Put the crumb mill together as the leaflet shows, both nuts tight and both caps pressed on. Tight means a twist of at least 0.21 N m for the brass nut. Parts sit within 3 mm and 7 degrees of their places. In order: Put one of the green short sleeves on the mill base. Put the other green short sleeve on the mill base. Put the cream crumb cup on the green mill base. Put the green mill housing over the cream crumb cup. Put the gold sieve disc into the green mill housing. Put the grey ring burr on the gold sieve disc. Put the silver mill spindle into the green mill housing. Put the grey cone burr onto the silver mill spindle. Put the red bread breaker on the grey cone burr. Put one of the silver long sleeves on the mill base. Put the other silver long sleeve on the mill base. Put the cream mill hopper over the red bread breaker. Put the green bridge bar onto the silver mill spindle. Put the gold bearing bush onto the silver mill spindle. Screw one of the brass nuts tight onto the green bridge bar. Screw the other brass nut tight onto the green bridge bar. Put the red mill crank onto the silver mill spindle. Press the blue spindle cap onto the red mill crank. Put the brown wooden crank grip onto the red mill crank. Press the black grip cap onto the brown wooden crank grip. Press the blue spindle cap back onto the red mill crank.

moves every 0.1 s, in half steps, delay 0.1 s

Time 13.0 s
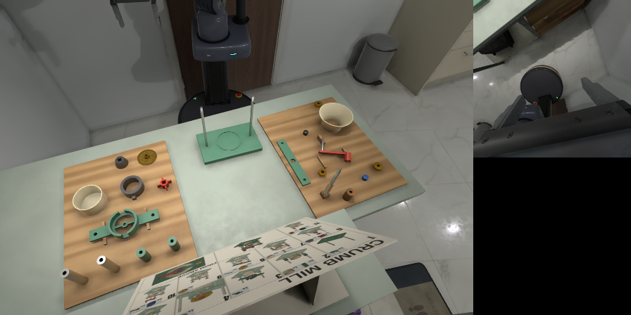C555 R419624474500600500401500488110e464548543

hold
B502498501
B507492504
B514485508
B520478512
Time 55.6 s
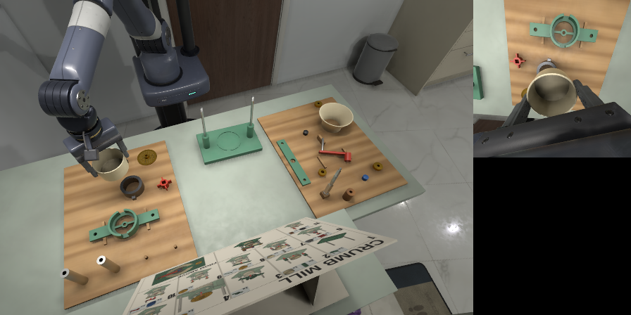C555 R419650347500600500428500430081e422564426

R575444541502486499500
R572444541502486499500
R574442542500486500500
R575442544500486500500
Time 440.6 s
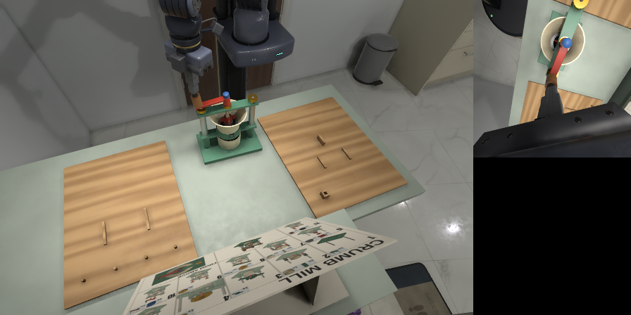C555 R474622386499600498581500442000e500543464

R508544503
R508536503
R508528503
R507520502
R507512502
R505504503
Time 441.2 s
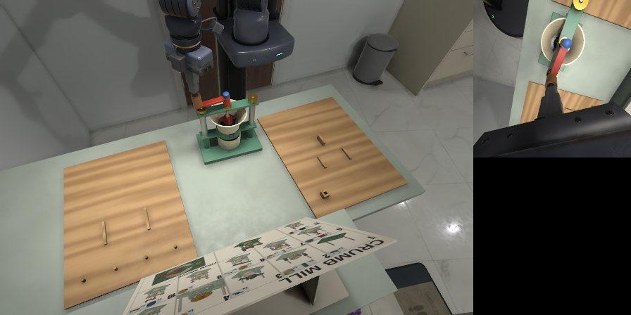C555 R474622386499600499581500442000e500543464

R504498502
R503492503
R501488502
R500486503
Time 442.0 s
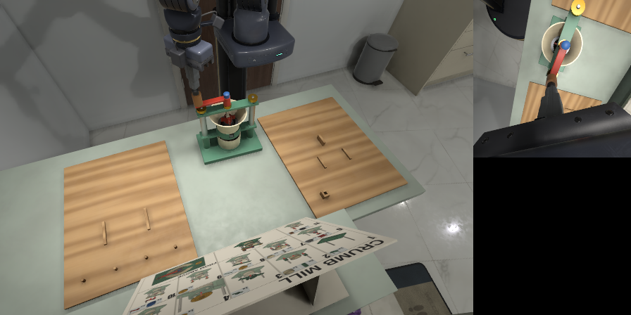C555 R474619386500600500581500442000e500542465

hold
R504500502
R511500504500500500514
R525500510498500501510
R537500515498500501518
R544502517
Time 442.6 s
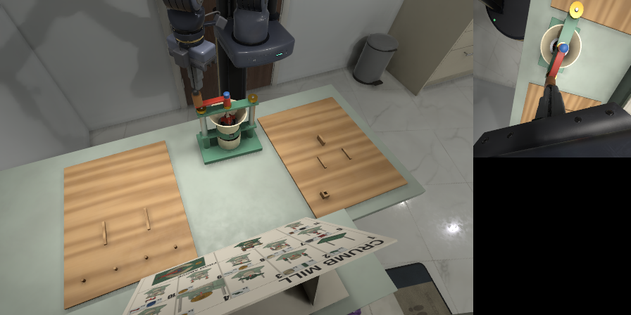C555 R477619387500600500581500442008e502541466

R547504518502500499511
R545510519
R543518519500500500504
R540526518
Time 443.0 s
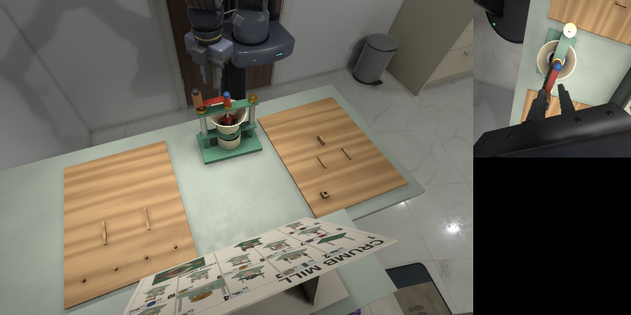C555 R487620391500600500581500442025e506538470

R534528515
R525526510
R515522505
R505522503
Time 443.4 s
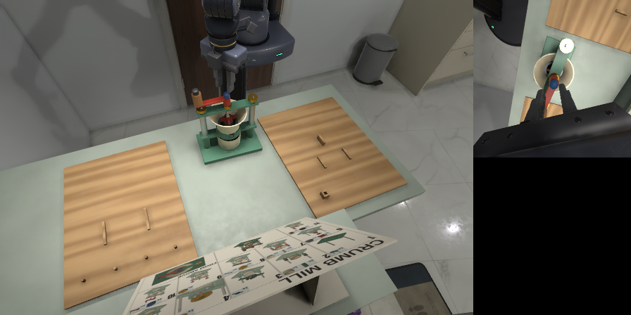C555 R495626394500600500581500442029e509537471

R500520503499500498505
R498518501
R498516501500500500497
R500512500
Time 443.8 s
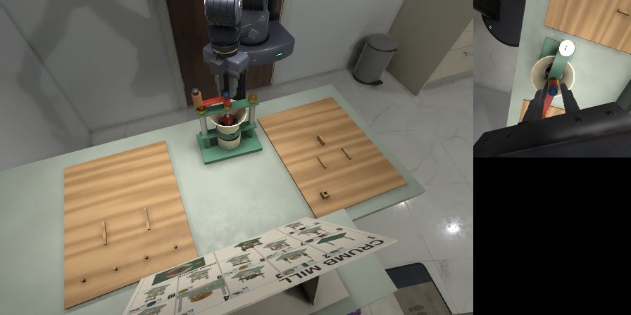C555 R495631394500600500581500442034e509537470

hold
R501500502
hold
hold
hold
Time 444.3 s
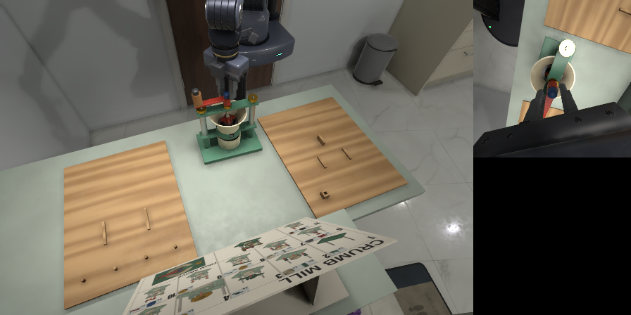C555 R495632394500600500581500442030e509538469

R500500503500500500497
hold
R498498501500500500497
hold
R500500500500500500497
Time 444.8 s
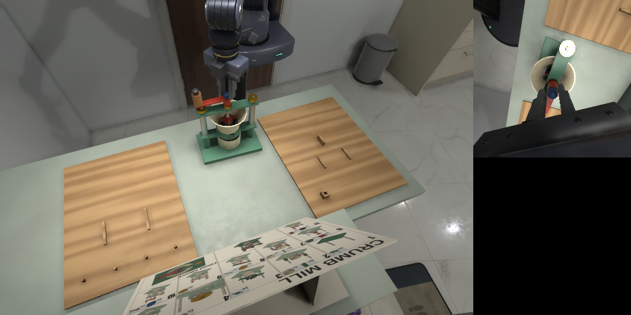C555 R495632394500600500581500442024e509538469

R501500502
R500500503500500500497
hold
R498498501500500500497
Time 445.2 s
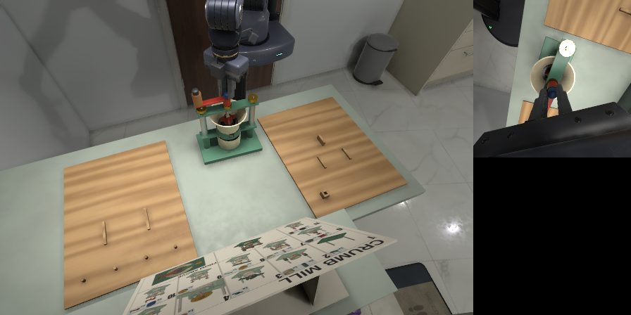C555 R495632394500600500581500442019e509538469

hold
R501500502500500500497
R501500502
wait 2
R498496501
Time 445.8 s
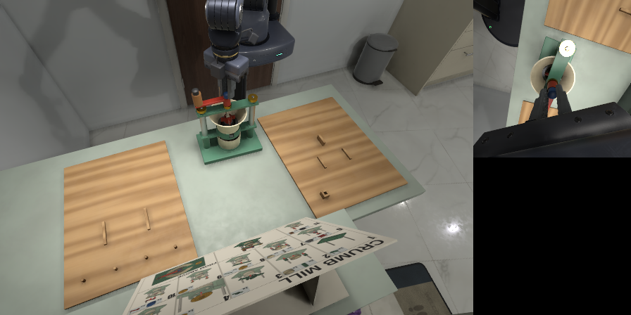C555 R496632394500600500581500442017e509538469

hold
R500494503
hold
R501496502
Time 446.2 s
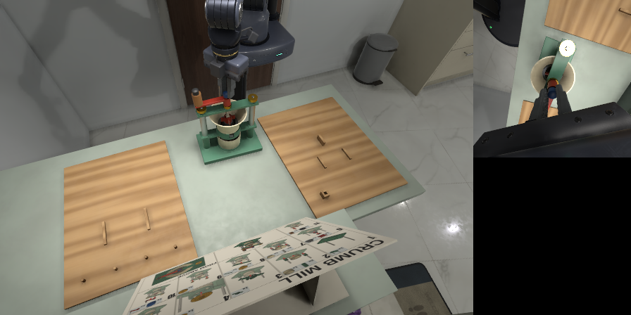C555 R495632394500600500581500442017e509538469

hold
hold
R498498501
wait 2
R501500502500500500491
R501500502500500500491
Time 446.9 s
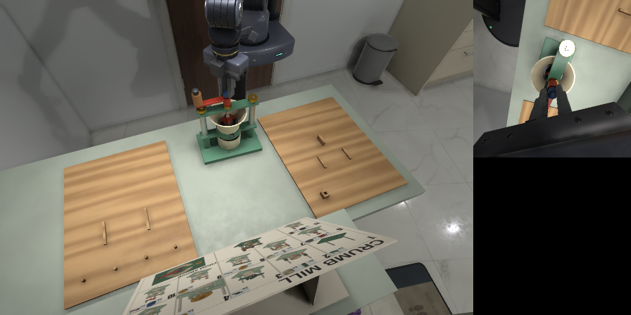C555 R495631394500600500581500442017e509538470

R500500503500500500491
R498502501
R498504501
R500506500
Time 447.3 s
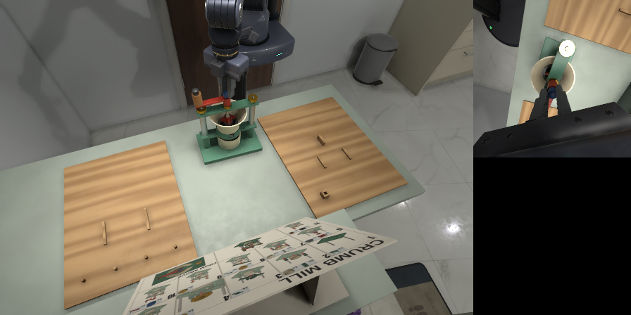C555 R495632394500600500581500442017e509538469

R500506500
R500506500
R500508503
R500512503
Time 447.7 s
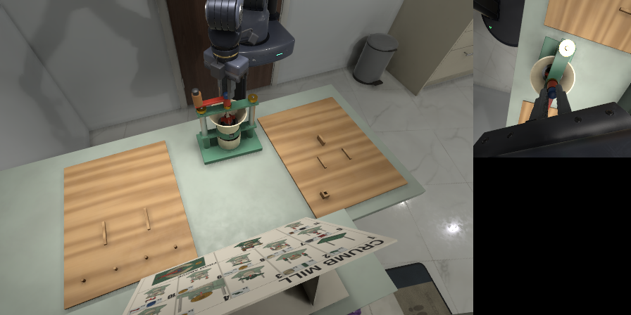C555 R495633394500600500581500442017e509538469

R500516503
R500520503
R500524503
R500526503
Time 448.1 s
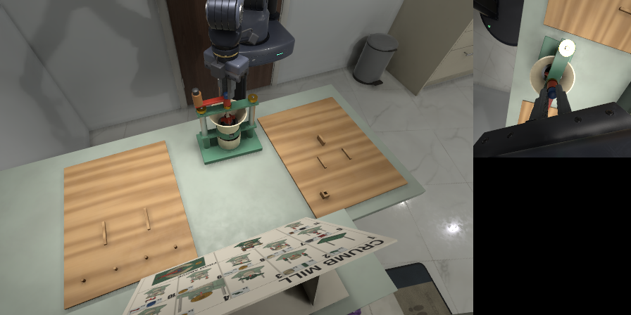C555 R496633394500600499581500442017e509538469

hold
R500522503
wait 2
R500516503
R500512503
R500506503
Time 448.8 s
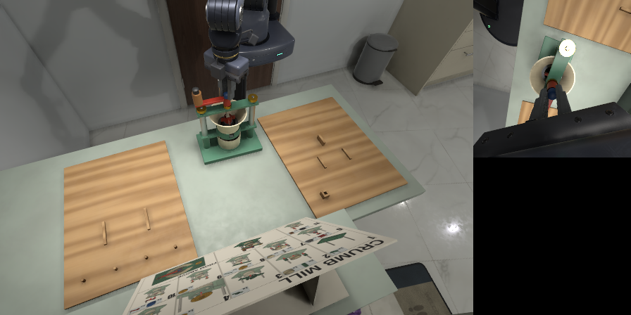C555 R496633394500600499581500442017e509538469

R498502501
R498498501
R498496501500500500500
R500494503
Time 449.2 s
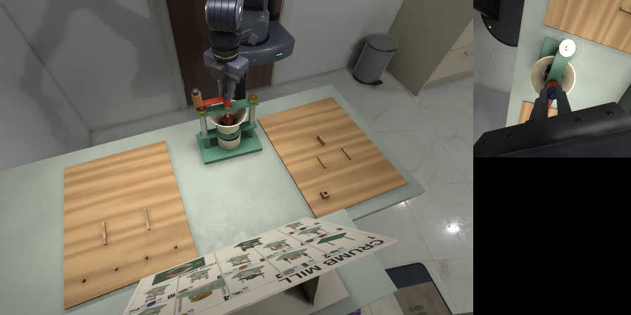C555 R495633394500600500581500442017e509538469

R501492502
R501492502
hold
hold
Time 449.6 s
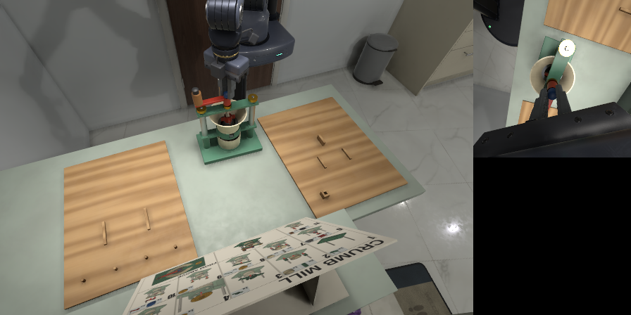C555 R496632394500600500581500442017e509538469

hold
R500500503
R500502503
R498502501
R498502501
R500502503
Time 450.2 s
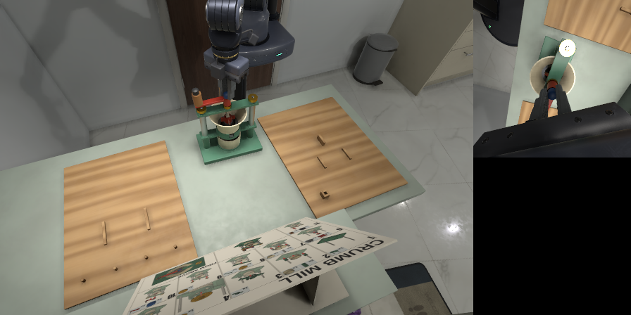C555 R495633394500600500581500442017e509538469

R500502503500500500515
R500502503500500500511
hold
hold
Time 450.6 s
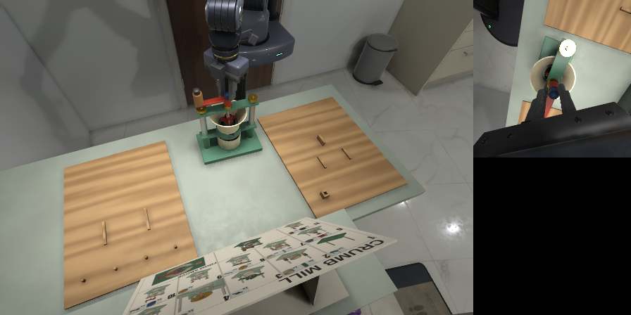C555 R495633394500600499581500442028e509538469

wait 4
R498502501
hold
hold
R500498500
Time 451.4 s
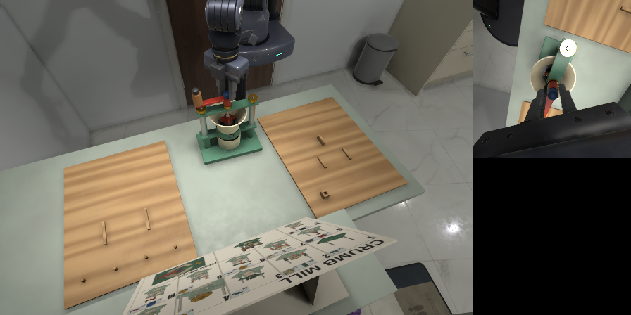C555 R495633394500600499581500442028e509538469

R498492501
R498484501
R501480502
R501480502
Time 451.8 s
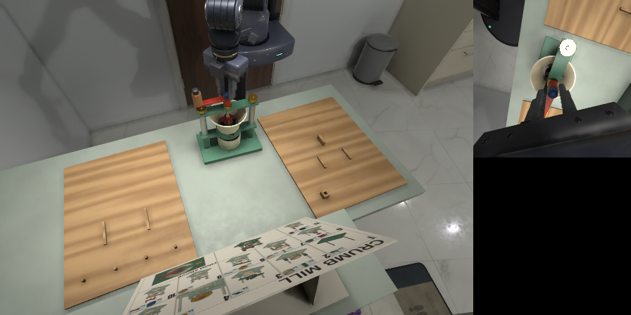C555 R495632394500600499581500442028e509538470

R501480502500500500492
R500484503
R498490501
hold
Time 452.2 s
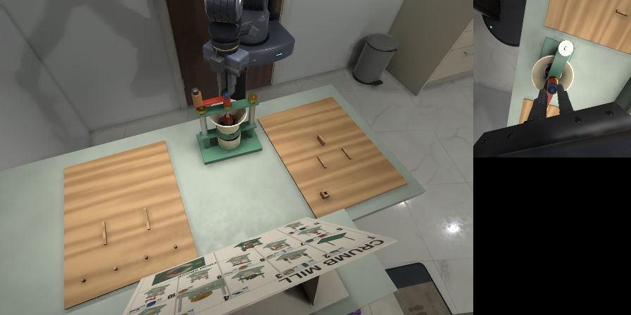C555 R495628394500600499581500442020e509537471

hold
R501498502500500500480
hold
hold
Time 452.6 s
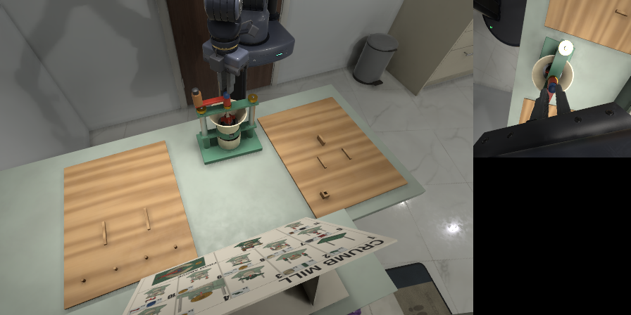C555 R495628394500600500581500442011e509537471

R498500501
hold
hold
hold
R501504502
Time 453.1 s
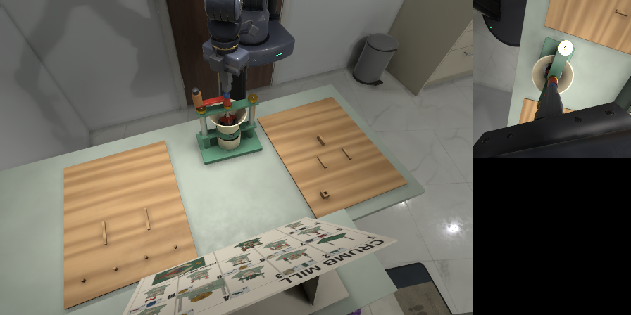C555 R495628394500600500581500442000e509537471

R500508500
R498510501
R500510503
R501512502
